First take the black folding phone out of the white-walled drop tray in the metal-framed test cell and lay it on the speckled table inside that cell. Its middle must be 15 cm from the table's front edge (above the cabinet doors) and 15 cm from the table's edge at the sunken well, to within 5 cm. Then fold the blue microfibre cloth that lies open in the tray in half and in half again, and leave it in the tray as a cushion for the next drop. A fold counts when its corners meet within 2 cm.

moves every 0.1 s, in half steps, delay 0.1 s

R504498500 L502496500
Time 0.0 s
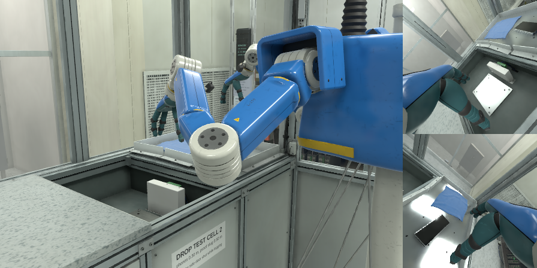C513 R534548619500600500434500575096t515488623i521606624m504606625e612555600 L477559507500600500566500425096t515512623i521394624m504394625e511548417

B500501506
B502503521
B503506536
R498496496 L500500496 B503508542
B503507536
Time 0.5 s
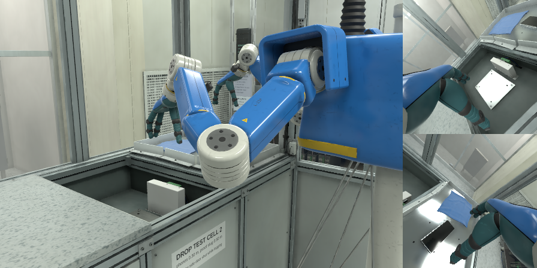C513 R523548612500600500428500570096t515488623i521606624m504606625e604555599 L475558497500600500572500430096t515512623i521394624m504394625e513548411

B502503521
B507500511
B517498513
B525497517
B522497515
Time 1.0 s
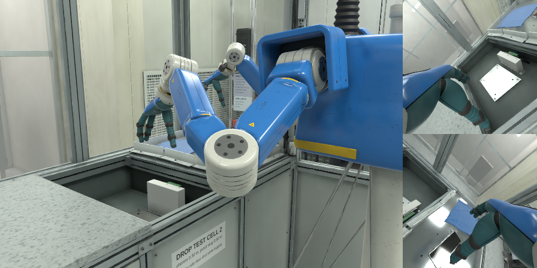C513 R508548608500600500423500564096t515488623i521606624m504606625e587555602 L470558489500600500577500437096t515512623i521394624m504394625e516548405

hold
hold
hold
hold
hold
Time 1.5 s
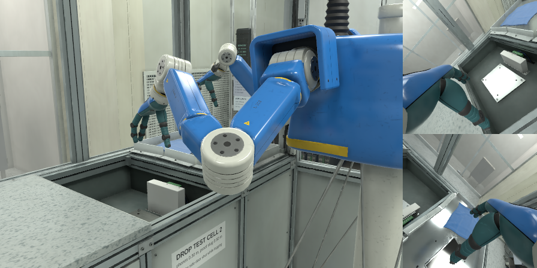C513 R505547608500600500422500563096t515488623i521606624m504606625e584555603 L468558488500600501578500438096t515512623i521394624m504394625e515548405

hold
hold
hold
hold
hold
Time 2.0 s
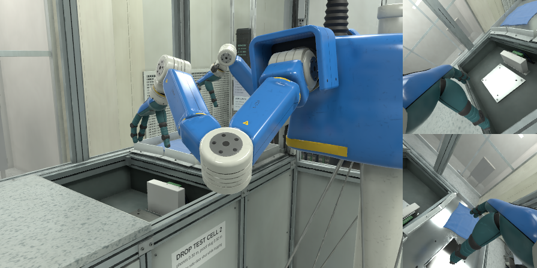C513 R504548608500600500422500563096t515488623i521606624m504606625e584555603 L467558489500600500578500438096t515512623i521394624m504394625e515548406

hold
R502506502e500506500 L502504502e498506500
R504518500e500520500 L502516500e498520500
R504528500e498532500 L504528500e498532500
R502530500e498534500 L502530500e498534502
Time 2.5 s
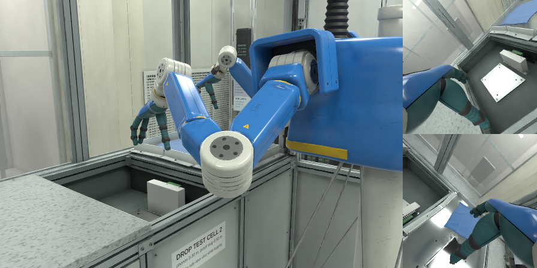C513 R504552608500600500422500563096t515488623i521606624m504606625e584559603 L467562489500600500578500438096t515512623i521394624m504394625e515552406

R500520502e498522500 L502520500e498524502
hold
R504498500
hold
hold
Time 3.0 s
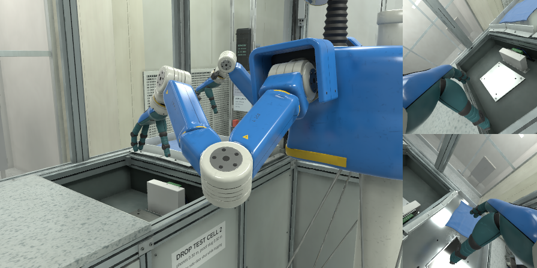C513 R504555608500600500422500563096t515488623i521606624m504606625e584562603 L467565489500600500578500438096t515512623i521394624m504394625e515555406

L502498502
R514504500t500510501i500490501m500489500 L508498513500504500500t500496501i500505501m500505500
R538514502500500502500t500512501i500488501m500488500 L516498536500514500500
R567528504502500504500t500513501i500487500m500488500 L527500563500524500500t500496501i500506501m500505500
R589538506502500504500t500512500i500489500m500488500 L536500584500532500500t500496501i500502500m500501500
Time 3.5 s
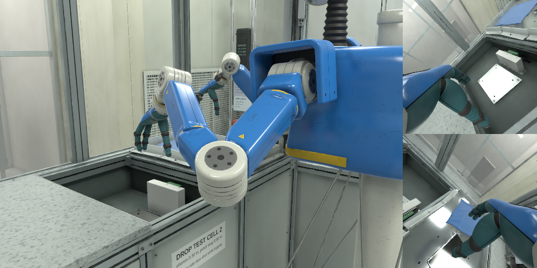C513 R509557609499600500422499563082t515498624i521594625m504596625e587564604 L469566494500600500574500433095t515508624i521399625m504398625e513555407

R601544507502500504500t500512500i500488500m500488500 L541500596500538502500t500490502i500505501m500502500
R603546506502500504500t500512500i500488500m500488500 L542500600500540502500t500496501i500501500
R603546504502500504500t500511500i500489500m500488500 L542502602502540500500t500492501i500505501m500504500
R502498500500500500500t500508500i500495500m500495500 L491496477500490500500t500488501i500508501m500506500e516500482
Rt500502500i500496500m500495500 Lt500487501i500509501
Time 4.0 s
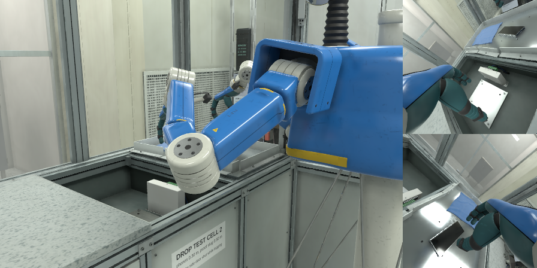C513 R522563609497600502422497562046t515516625i521576625m504577625e602573603 L478567517500600500549500413080t515499626i521405626m504402625e499554421

Rt500502500 Lt500490500i500507500m500505500
R506498501500500502500i500497500 Li500503500
Rt500503499i500497499m500498499
Rt500501500i500501500m500500499 Lt500518498i500488499m500494500
Rm500501500
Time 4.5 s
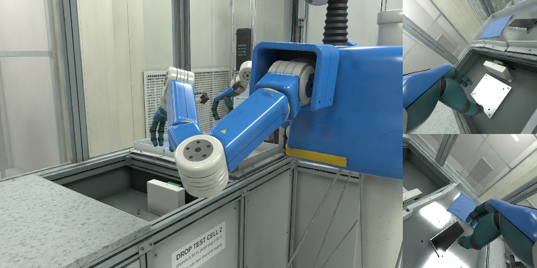C513 R523564609497600502422496562038t515520624i521572625m504573625e603573603 L474566508500600500560500420062t515487626i521413627m504408625e504554415

hold
Re490510485
Re475524459
R502498500e465532440
Re462530434
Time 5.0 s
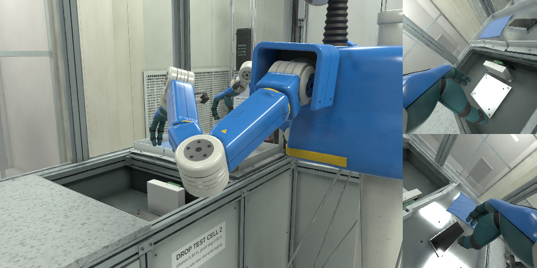C513 R523563609496600502422496562040t515519625i521574625m504575625e600576599 L475566508500600500560500420088t515505624i521402626m504402625e504554415

Re462524432
Re462520430
Re462516430
Re470510447
hold
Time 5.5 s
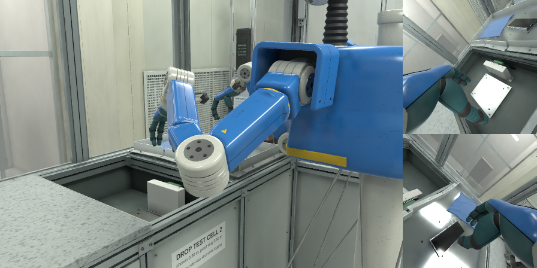C513 R523563609497600502422496562040t515519625i521574625m504575625e589582579 L474566508500600500560500420088t515505624i521402626m504402625e504554415

hold
hold
R522508501e525510509 L513498525500510500500
R545518503502500502500e557518520 L522498548500520500500
R567528506e590524532 L530498571500528500500
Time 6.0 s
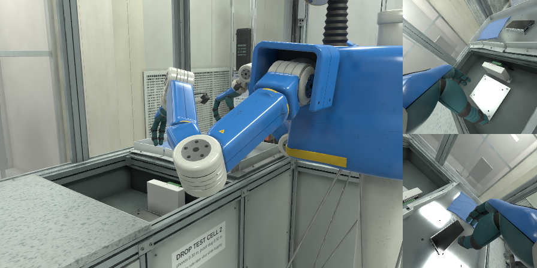C513 R525565609497600503422496563040t515519625i521574625m504575625e591583579 L476567511500600500556500417088t515505624i521402626m504402625e503554416

R581534507502500504500e613524535 L536500584500532500500
R583538505e610526514 L538500590500536500500
R579534503500500502500 L538500590502538500500
R565526503500500502500 L538500590502538500500
R551522502502500502500 L538502590502538500500
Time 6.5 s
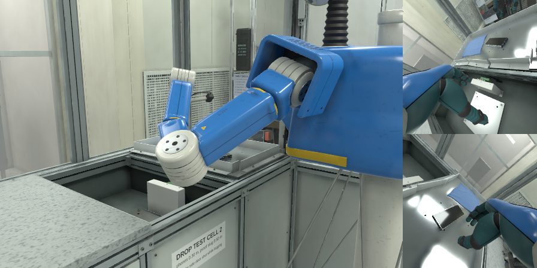C513 R546574611494600505422492562040t515519625i521574625m504575625e620591581 L485567535500600499525500403088t515505624i521402626m504402625e491556438

R538516502 L537500590502536500500
R530512501 L536500588502536500500
R518506500500500500500 L538500590500536500500
L538502588500536500500
R502498500 L536502588502536500500
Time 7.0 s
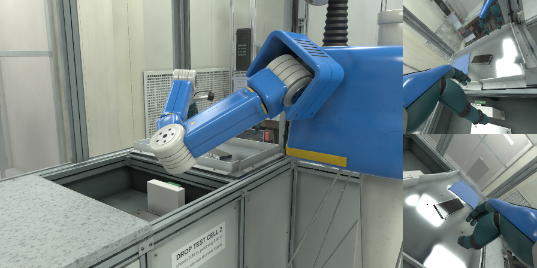C513 R552577611493600506422491562040t515519625i521574625m504575625e627592578 L495568559500600499491499400088t515505624i521402626m504402625e486556463

L536502586502536500500
L536500586502536500500
L536500584502538500500
L531502575502536500500
L528504567502536502500
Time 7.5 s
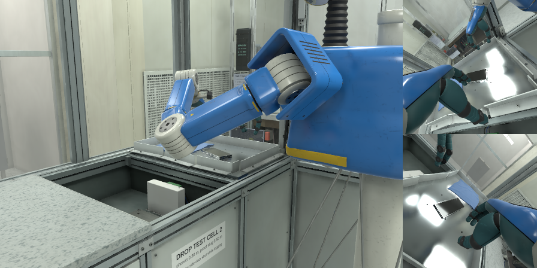C513 R552578611493600506422491562040t515519625i521574625m504575625e627592578 L504570582500600500458500409088t515505624i521402626m504402625e487553486

L525508560502536502500
L527512559500536500500
L530518571500532500500
L536526584502528500500
L536536588502528500500
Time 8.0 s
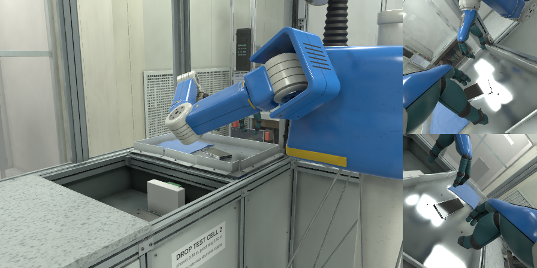C513 R552578611493600506422491562040t515519625i521574625m504575625e627592578 L511574601500600500433500426088t515505624i521402626m504402625e494548506

L533540581500530500500
L526534566500528502500
L522528548502522502500
L516522532502516502500
L510516521502512500500
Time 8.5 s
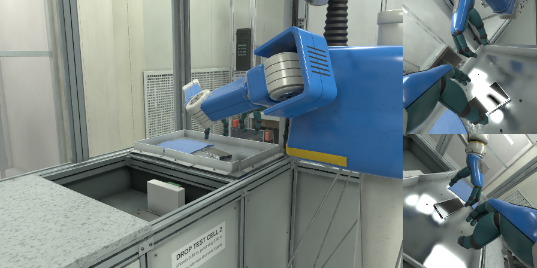C513 R552578611493600506422491562040t515519625i521574625m504575625e627592578 L518584617500600499418500443088t515505624i521402626m504402625e507540526

L503506512502508500500
hold
hold
hold
hold
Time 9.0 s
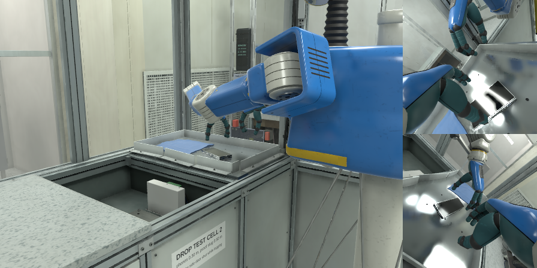C513 R552578611493600505422491562040t515519625i521574625m504575625e627592578 L518585619500600500416500446088t515505624i521402626m504402625e510538529

hold
R500496498 L502496496
L501494494
R500496496
R502496496
L502496496
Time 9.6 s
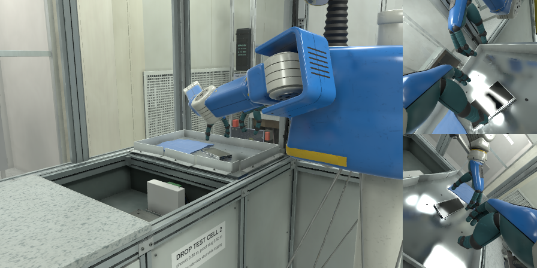C513 R552578611493600505422491562040t515519625i521574625m504575625e627592578 L518585619500600500416500446088t515505624i521402626m504402625e510539528

hold
L501504494
L501520490
L500536486
L501544488
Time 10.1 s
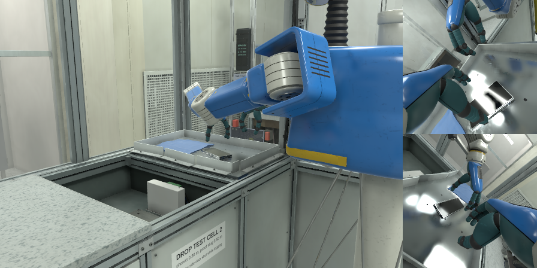C513 R552577611493600505422491562040t515519625i521574625m504575625e627592578 L518588618500600500416500446088t515505624i521402626m504402625e509542527

L501544492
L502536496
L500528498
L502522498
L502514498
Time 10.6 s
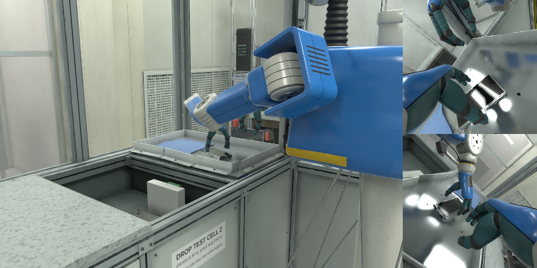C513 R552577611493600505422491562040t515519625i521574625m504575625e627592578 L518598617500600500416500446088t515505624i521402626m504402625e511545527

L500506496
hold
hold
hold
L502498498
L502502498
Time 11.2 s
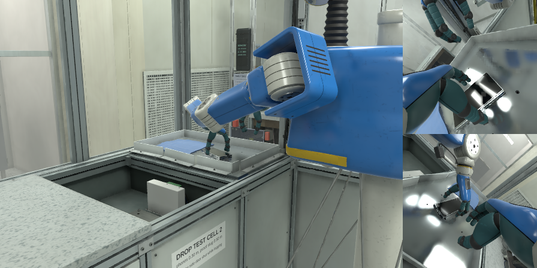C513 R552577611493600505422491562040t515519625i521574625m504575625e627592578 L518600617500600500416500446088t515505624i521402626m504402625e512545527

L502506498
L500508496
L502510496
L502510496
L502508498
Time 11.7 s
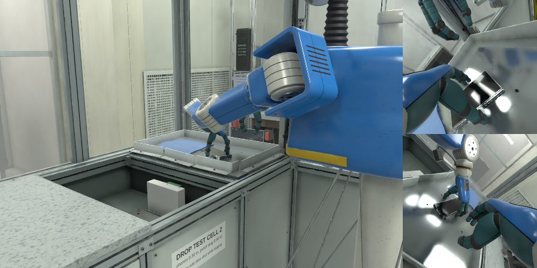C513 R552577611493600505422491562040t515519625i521574625m504575625e627592578 L518602617500600500416500446088t515505624i521402626m504402625e513546527

L500496496
hold
hold
hold
hold
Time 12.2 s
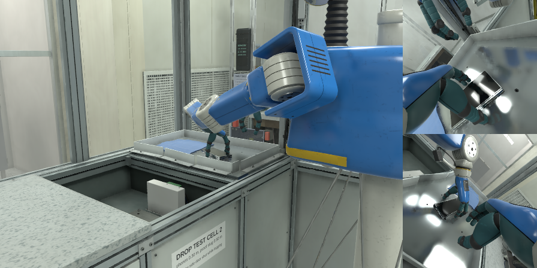C513 R552578611493600505422491562040t515519625i521574625m504575625e627592578 L518603617501600500416501446088t515505624i521402626m504402625e513546527

hold
Lt500489500i500509499m500511500
Lt500488500i500510500m500512500
Lt500489500i500510500m500512500
Lt500490500i500511500m500511500
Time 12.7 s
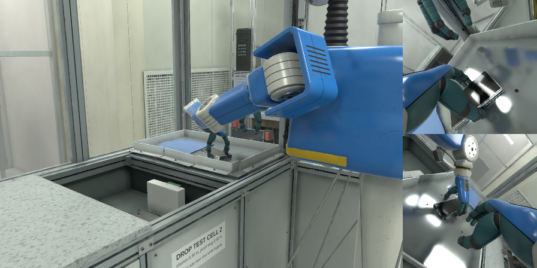C513 R552577611493600505422491562040t515519625i521574625m504575625e627592578 L518602617500600500416500446067t516494625i521412626m504413625e513546527

Lt500498500i500501500m500499500
Lt500491500i500503500m500501500
Lt500483500i500507500m500502500
Lt500483499i500509500m500504500
Lt501482498i500512499m500508499
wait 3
L502474496
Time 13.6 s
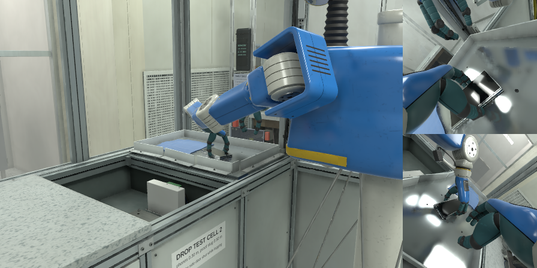C513 R552577611493600505422491562040t515519625i521574625m504575625e627592578 L518602617500600500416500446063t516492624i521414625m504414625e513546527

L500450496
L500418496
L497400490
L487394475
L475404457500498500500
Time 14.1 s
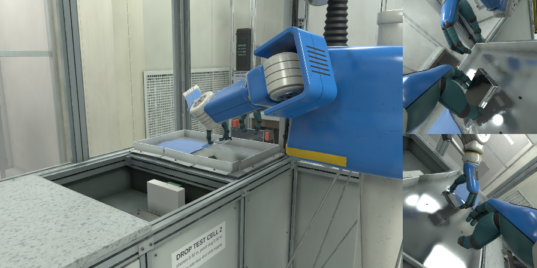C513 R552577611493600505422491562040t515519625i521574625m504575625e627592578 L518586616500600500416500446061t515491624i522414625m504417625e508543525

L467434441500488500500t501480498i499515499m500506499
L462460432500478500500
L454482419500474500500e446532414
L447490407500474498500
L445496404498474498500
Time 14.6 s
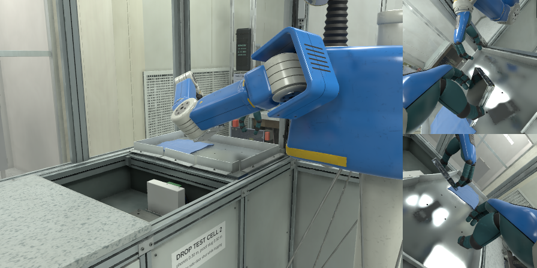C513 R552577611493600505422491562040t515519625i521574625m504575625e627592578 L506574596500600501427500432061t515491624i521414625m504417625e492548504

L445496404498474500500
L445496404500476500500
L444496402500476500500
L445496404500476498500
L445498404500476498500
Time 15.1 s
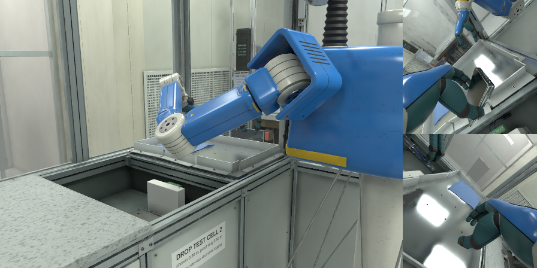C513 R552577611493600505422491562040t515519625i521574625m504575625e627592578 L492574574499600500443500418061t515491624i521414625m504417625e486554483

L445498406498476500500
L445496404498476500500
L447496405500476500500
L445496406500476500500
L445496406498476500500
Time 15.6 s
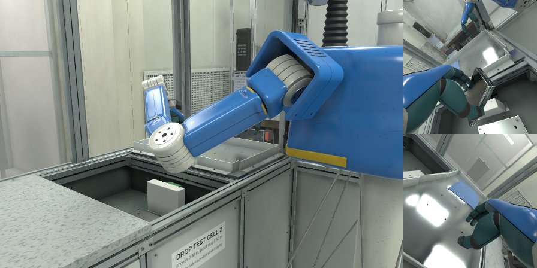C513 R552577611493600505422491562040t515519625i521574625m504575625e627592578 L478574549500600500463500407061t515491624i521414625m504417625e486555457

L445496408498476500500
L445496408498476500500
L445496406500474500500
L447496405500476500500
L447496403498476500500
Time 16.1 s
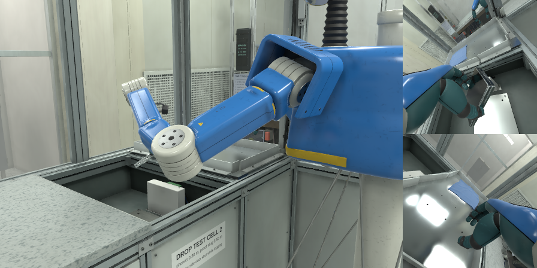C513 R552577611493600506422491562040t515519625i521574625m504575625e627592578 L463574524500600500484500401061t515491624i521414625m504417625e490553434

L447496405498476502500
L447496409500476500500t502480498i499515499
L445496408500474500500
L447496407498476500500
L447496405498476502500
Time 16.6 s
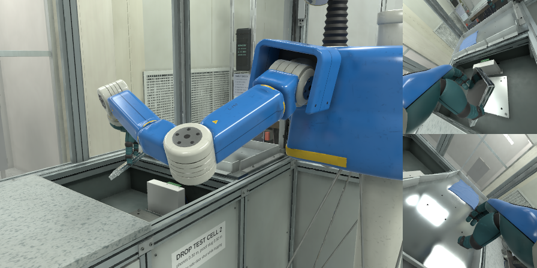C513 R552577611493600506422491562040t515519625i521574625m504575625e627592578 L446574497501600500509500400061t516491624i521414625m504418625e499547416

L447496405498476502500
L447494407498474500500
L445494408498474500500
L447496407500474500500
L447498409500472500500
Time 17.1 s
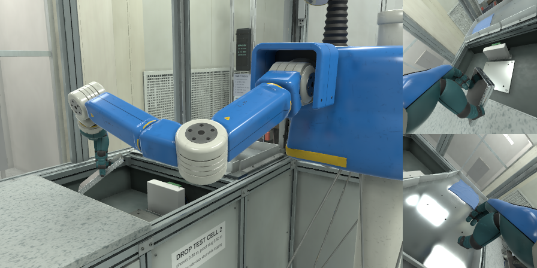C513 R552577611493600506422491562040t515519625i521574625m504575625e627592578 L433574475500600500529500404061t516491624i521414625m504418625e504545409

L455500421498468502500
L460506430498466502500
L462524432498476500500
L462542432
L470560445
